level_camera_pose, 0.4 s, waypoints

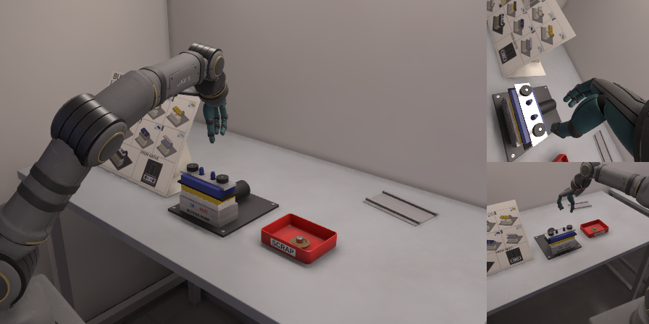R -65 379 1081, 0 100 1, 23 -1 97, 42, tips 12 12 104, 18 67 105, 3 66 105. Base. Camera 1459, 0 38 92, 100 0 0
R484595520500600501523499597042t500500500i500500500m500500500 B500500500

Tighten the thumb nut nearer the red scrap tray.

R487618517500600501489499599042i500501500
